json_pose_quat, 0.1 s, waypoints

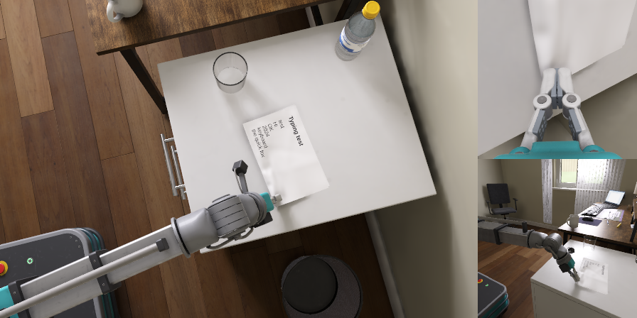R 190 -841 723, 8 -58 -81, 11 -81 58, 0. Camera 153 -743 1744, 15 -4 -99, -24 -97 0
{"arm": {"position": [0.190, -0.841, 0.723], "rotation": [0.305, 0.950, 0.065, 0.023], "gripper": 0.000}}

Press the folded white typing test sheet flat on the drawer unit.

{"arm": {"position": [0.191, -0.843, 0.715], "rotation": [0.273, 0.959, 0.066, 0.021]}}
